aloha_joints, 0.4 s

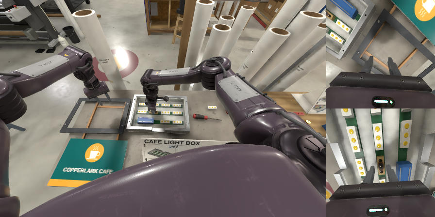R joints 80 15 -108 69 -67 -2 75, 527 -76 928, 0 0 -100, -94 33 0, 34. L joints 94 18 -115 50 -77 22 137, 606 201 1037, -10 -3 -99, -25 97 0, 42. Torso joints 880. Base. Head -17 57. Camera 125 -20 1577, 51 -16 -84, -30 -96 0
[1.636, 0.312, -2.014, 0.873, -1.348, 0.392, 2.389, 0.39, 1.397, 0.264, -1.883, 1.207, -1.176, -0.037, 1.304, 0.31, 0.880, 0.000, 0.000, 0.000, -0.300, 0.998]

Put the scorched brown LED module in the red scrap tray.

[1.636, 0.312, -2.014, 0.873, -1.348, 0.391, 2.389, 0.39, 1.358, 0.242, -1.897, 1.162, -1.143, -0.048, 1.286, 0.31, 0.880, 0.000, 0.000, 0.000, -0.299, 0.998]
